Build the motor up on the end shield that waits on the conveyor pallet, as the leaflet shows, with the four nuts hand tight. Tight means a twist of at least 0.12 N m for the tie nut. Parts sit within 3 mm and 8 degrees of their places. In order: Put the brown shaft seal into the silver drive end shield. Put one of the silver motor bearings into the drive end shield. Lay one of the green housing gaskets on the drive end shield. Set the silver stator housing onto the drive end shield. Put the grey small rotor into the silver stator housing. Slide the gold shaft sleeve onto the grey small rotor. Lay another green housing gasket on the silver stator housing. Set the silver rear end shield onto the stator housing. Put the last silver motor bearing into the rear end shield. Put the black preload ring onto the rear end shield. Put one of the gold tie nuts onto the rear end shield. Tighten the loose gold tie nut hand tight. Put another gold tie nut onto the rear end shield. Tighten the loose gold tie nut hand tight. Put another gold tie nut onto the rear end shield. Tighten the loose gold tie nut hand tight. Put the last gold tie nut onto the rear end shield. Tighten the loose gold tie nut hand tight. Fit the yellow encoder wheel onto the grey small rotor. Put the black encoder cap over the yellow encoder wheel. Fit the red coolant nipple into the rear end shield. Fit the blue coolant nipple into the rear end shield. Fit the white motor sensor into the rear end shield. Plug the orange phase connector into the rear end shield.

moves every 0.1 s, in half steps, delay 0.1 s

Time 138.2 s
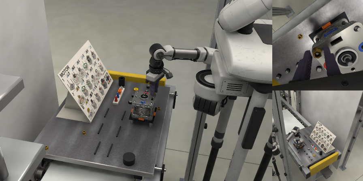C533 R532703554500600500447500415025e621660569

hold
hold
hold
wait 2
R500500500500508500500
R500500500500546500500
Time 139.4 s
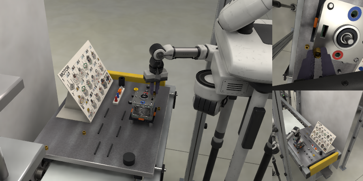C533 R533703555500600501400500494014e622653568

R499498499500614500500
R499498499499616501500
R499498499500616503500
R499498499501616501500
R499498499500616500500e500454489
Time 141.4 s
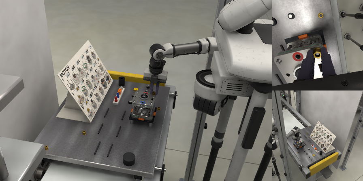C533 R533703554500600500596500471015e622640565

hold
hold
R500500500500502500515
R500500500500502500511
hold
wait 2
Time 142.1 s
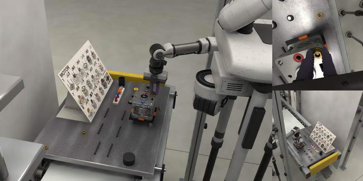C533 R533703554500600500595500470024e622640565

hold
hold
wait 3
R496474499500496500503
R489450494500488500500
R465448485500464500500
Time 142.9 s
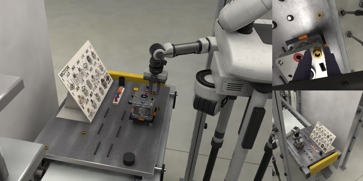C533 R533701554500600500595500470026e622639565

R438462472500440500500
R419482462500422500500e406512542
R412496458500412500500
R411508457500408500500
R409514458500410500500
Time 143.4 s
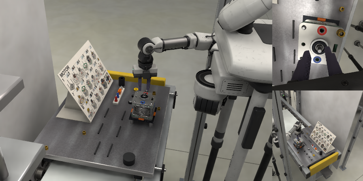C533 R517693547500600500597500525029e603639572

R409518458500410500500
R411520460500408503500
R411524460500408503500
R409530458500410500500
R406536458500410500500
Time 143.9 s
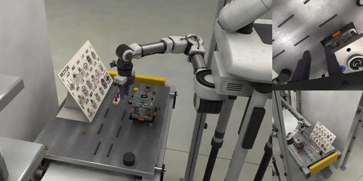C533 R491699535500600500540500592029e568646575

R406540458500410503500
R406542458500408503500
R406544458500408503500
R406548458500410500500
R411552460500414500500
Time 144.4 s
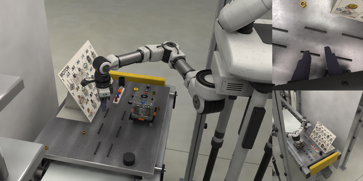C533 R466710524500600500459500591029e541655568

R418560461500420503500
R428566465500428503500
R446564475500448503500
R467554487501468501500
R486532497
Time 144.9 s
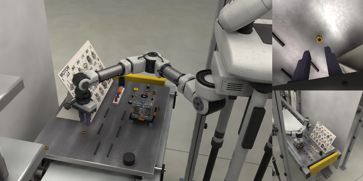C533 R449724515501600500415500553029e527662560

R496512501499496501500
R499502501499500501500
R500500500e500508500
hold
hold
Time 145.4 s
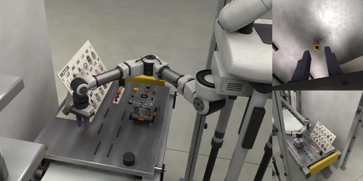C533 R447728515500600500412500548029e526665559

R500522503500496500500
R501544504500492500500
R501550501
R501538501
R500522500
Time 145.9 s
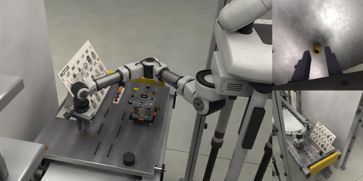C533 R447736515500600500411500545029e526669559

hold
hold
hold
R503498500500500500471
hold
hold
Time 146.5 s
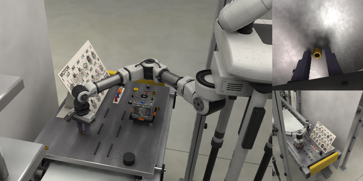C533 R447738515500600500411500545029e526670559

hold
hold
hold
hold
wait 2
R504472501500496500500
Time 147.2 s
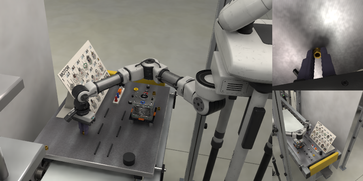C533 R447738515500600500411500545014e526670559

R511444503500488500500
R531424511500470500500
R552422518500452500500
R569422526500438500500
R578428529500430497500
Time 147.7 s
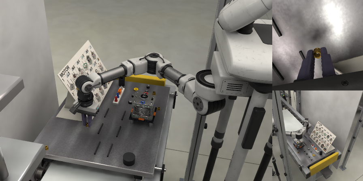C533 R455722518499600500402499520014e535660565

R579434531500424497500e570476535
R581440532500422497500
R584444532499420499500
R586446532499418499500
R586448532501416499500
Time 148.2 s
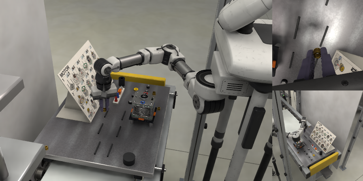C533 R476705526499600500412499453014e556655574

R586452535501414499500
R586460535499414499500e596474514
R586468535499414499500e599472508
R581482532501420499500e596472502
R569500526501432499500e582490499
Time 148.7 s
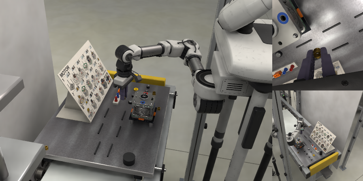C533 R497695534499600500462500407014e575651577

R545518517499456499500
R523528508499478499500
R509522503
hold
hold
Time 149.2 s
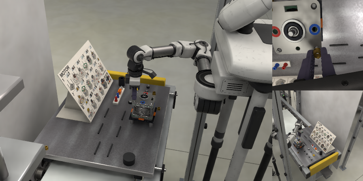C533 R507699537500600500497500400014e588652577

R500500500
R499502501
R500508503
R500512503
R500514503
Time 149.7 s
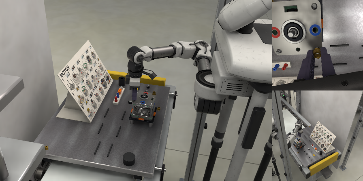C533 R508700538500600500496500400014e588653577

R500514500
R500510500
hold
hold
R501502501500546500500
R501502501500592500500
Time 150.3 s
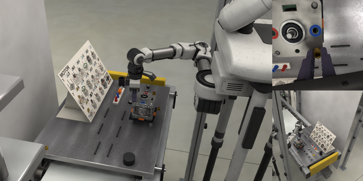C533 R507702538500600500494500400014e589653577

R501502501500616500500
R501502501500618500500
R501502501500618500500
R503502500500618500500
R501502501500618500500
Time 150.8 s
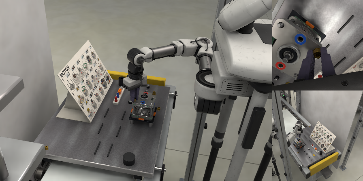C533 R507702538500600500412500453014e590645576

R501502501500618500500
R501502501500618500500
R501502501500616500500
R501502501500616500500
R501502501500618500500e501486496
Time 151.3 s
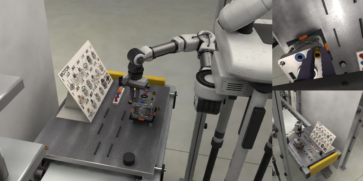C533 R508702538500600500415500553014e591636573

R501502501500618500500e500494497
R501502501500618500500e500492497
R500502503500618500500e501502501
R500502503500616500500
R500502503500616500500e500510503
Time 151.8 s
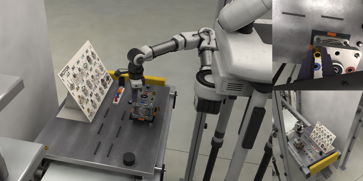C533 R508702538500600500505500600014e591634573

R500502503500618500500
R500502503500618500500e500502500
R500502503500618500500e500506503
R500502503500618500500
R500502503500618500500e500500500
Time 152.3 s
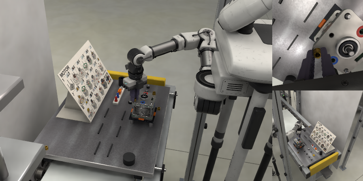C533 R508702538500600500589500545014e591634573

R500502503500616500500e500504500
R500502503500616500500
R500502503500618500500e500484494
R501504504500610500500e500502500
R501504504500570500500
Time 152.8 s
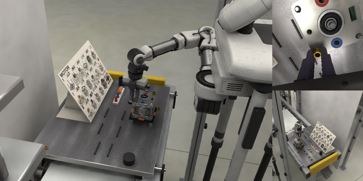C533 R508702538499600500589500454014e591633572

R501504504500528500500
hold
hold
R500504503501500499514
R500504503501500499511
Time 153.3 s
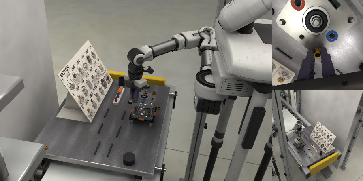C533 R508702538499600500570500429014e591633572

hold
hold
R501502501
hold
R500498500500492500500
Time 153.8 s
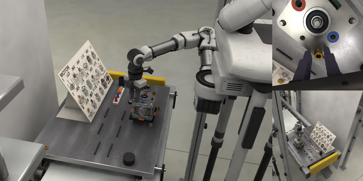C533 R508703538500600500570500429025e591633572

R500500500500452500500e500524508
R500500500500408500500
R500500500500384500500
R500498500500380500500
R500498500500378500500
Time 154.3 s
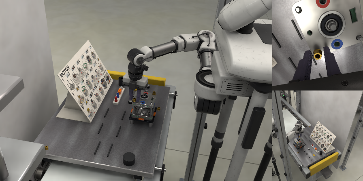C533 R508703538500600500599500486025e591641575

R500500500500378500500
R500500500500380500500e492540509
R500500500500380500500
R500500500501380501500
R500500500501380501500
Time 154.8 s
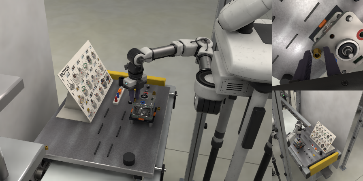C533 R508702538500600499558500582025e590650577

R500500500500378500500
R500500500501378499500
R500500500501380499500
R499500499500380500500e496512501
R500500500500380500500e503498500
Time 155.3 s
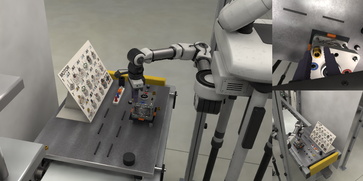C533 R508702538500600500454500589025e588656578

R500500500500380500500
R500500500500378500500
R500500500500378500500e501492499
R500500500500380500500e503480497
R500498500501380499500
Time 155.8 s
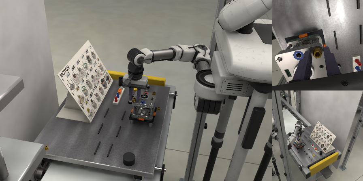C533 R508702538500600500401500511025e588657578

R500500500500380500500
R499500501500378500500e503496500
R500498500500378500500
R500498500501388499500
R500500500500428500500
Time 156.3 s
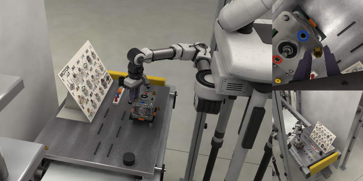C533 R508702538499600500453500412025e588657578

R500500500500472500500
hold
hold
R500500500500500500475
hold
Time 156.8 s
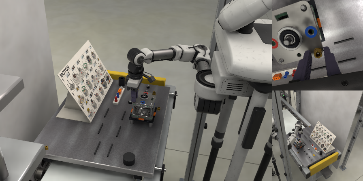C533 R508702538500600500474500404025e588658578

hold
hold
hold
hold
R499500501500508500500
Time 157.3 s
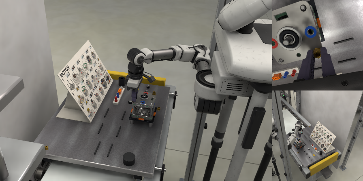C533 R508702538499600500474500404014e588658578

R499500501500550500500
R500500503500594500500e508470497
R500500503500616500500
R500500503500620500500
R500500503500622500500
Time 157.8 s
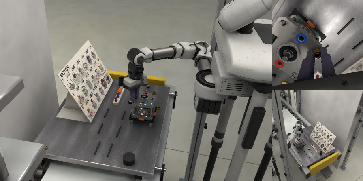C533 R507702538500600500415500448014e589652577

R500500503500624500500
R500500503500622500500
R501500501500622500500
R501500501500622500500
R501502501500622500500
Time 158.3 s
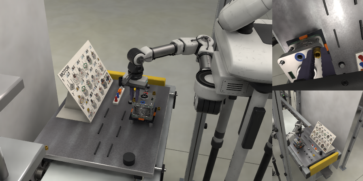C533 R508702538500600500415500552014e590643575

R501502501500622500500
R501502501500624500500
R501502501500624500500
R501502501500622500500e500492497
R501500501499622499500
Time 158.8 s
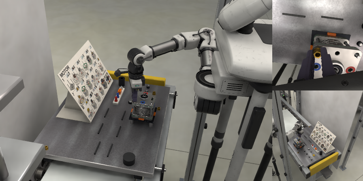C533 R508702538499600500507500600014e591635573

R501500501499622499500e497510503
R501502501500622500500e500502500
R501502501500622500500e499506501
R501502501500620500500e497502500
R500502500500620500500
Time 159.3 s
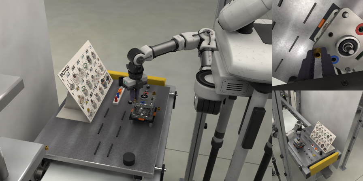C533 R508702538499600500592501540014e591635573

R500502500499620499500e497502500
R501502501499622499500e497502500
R501502501500622500500
R501502501500612500500
R501502501500572500500
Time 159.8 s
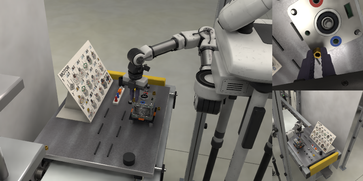C533 R508702538499600500579500438014e591631571

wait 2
R501502501500500500500
hold
R501502501500500500514
R501502501500500500511
hold
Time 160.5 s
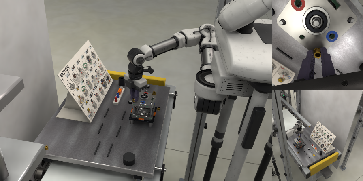C533 R508702538499600500570501429014e591629571

hold
R499500499500490500500
R499500499500450500500e494524509
R499500501501406499500
R499500501500384500500
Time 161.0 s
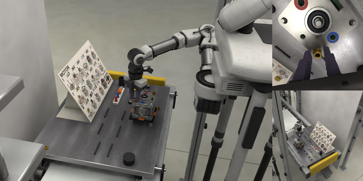C533 R508702538499600500585500447025e591633572

R499500499500380500500
R500500497500380500500e497544514
R501500499500380500500
R500500500500380500500
R500500500500378500500
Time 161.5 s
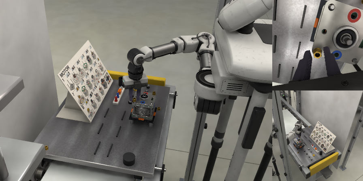C533 R508702538500600499587500550025e590644575

R500500500500378500500
R501500501501380501500
R501500501501380501500
R500500500501380499500e493536507
R499500499501378499500
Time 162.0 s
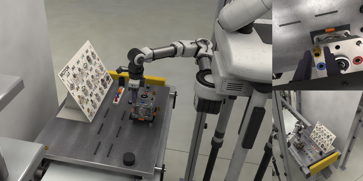C533 R508702538500600500507500600025e590650577

R497500500500378500500
R500500500500380500500
R501500501500380500500e504490499
R500502500500380500500
R500500500500380500500
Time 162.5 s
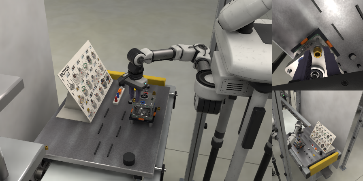C533 R508702538500600500414500552025e588656578

R499502499500378500500e499510501
R500502500501378499500e503488500
R500500500501380499500
R500500500500380500500
R500500500500380500500e501494499
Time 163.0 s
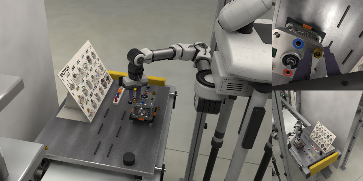C533 R507702538500600501421500439025e588657578

R500500500500386500500e507480499
R500498500501428499500
R500500500500472500500
hold
hold
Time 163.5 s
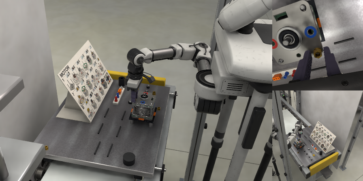C533 R507702538500600500474500403025e588655577

R500500500500500500475
R500500500
hold
hold
hold
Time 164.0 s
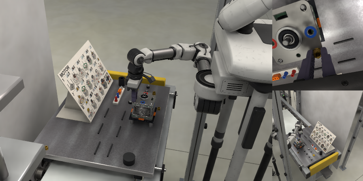C533 R507702538499600500474500403015e589655577

hold
R501500501500508500500
R501500501500550500500
R501500501500594500500
R501500501500616500500
